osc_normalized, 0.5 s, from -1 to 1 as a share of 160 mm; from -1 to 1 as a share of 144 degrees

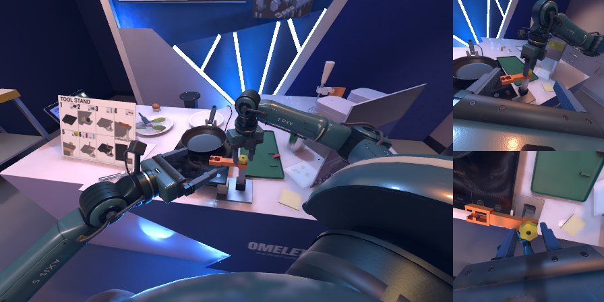R 430 -341 170, 0 0 -100, -27 -96 0, 48. L 406 -160 269, 21 -96 -19, -98 -21 -1, 110. Base. Head -34 40. Camera 100 -47 573, 64 -43 -64, -56 -83 0

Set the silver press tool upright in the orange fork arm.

[-0.141, 0.040, 0.241, 0.000, 0.000, 0.000, 0.13, 0.000, 0.000, 0.000, 0.000, 0.000, 0.000, -1.00, 0.000, 0.000, 0.000, 0.000, 0.000]
